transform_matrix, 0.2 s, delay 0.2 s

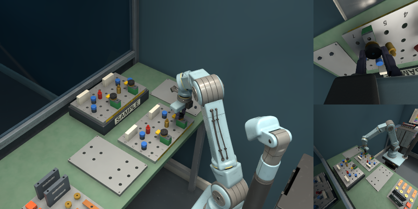R 449 -277 948, 0 0 -100, 17 98 0, 32. Base. Camera -135 824 2070, 42 -63 -66, -81 -58 4
matrix: -0.985 0.173 0.001 0.449 0.173 0.985 -0.002 -0.277 -0.001 -0.002 -1.000 0.948; gripper: 0.032
base: 0.000 0.000 0.000

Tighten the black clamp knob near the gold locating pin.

matrix: -0.775 0.632 -0.005 0.439 0.632 0.775 -0.010 -0.275 -0.002 -0.011 -1.000 0.948; gripper: 0.024
